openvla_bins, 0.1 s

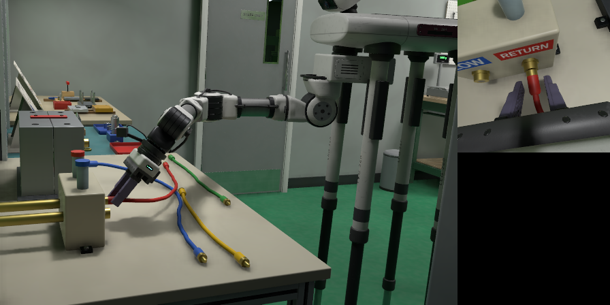R -267 107 1182, -61 79 -8, -39 -21 90, 34. Base. Camera 1281, 6 -98 -21

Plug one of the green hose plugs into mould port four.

134 123 129 128 128 128 80 128 128 128
